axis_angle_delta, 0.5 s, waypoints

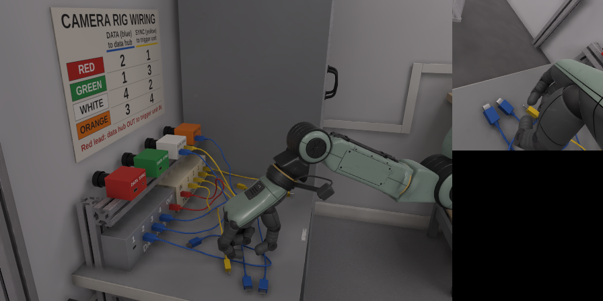R 500 438 49, 1 -1 -100, 65 76 0, 11, tips 22 35 129, 23 78 131, 8 52 89, -13 48 80. Camera 197 963 512, 53 -77 -36, -83 -56 0

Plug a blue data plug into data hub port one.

position: 0.4 0.5 -5.2; rotation: -0.11 0.67 -0.74 0.1; gripper: 0.2; thumb: 0.0 0.9 -0.3; index: 0.2 -1.1 -0.4; middle: 0.0 0.0 -0.1; ring: -0.1 0.0 -0.2
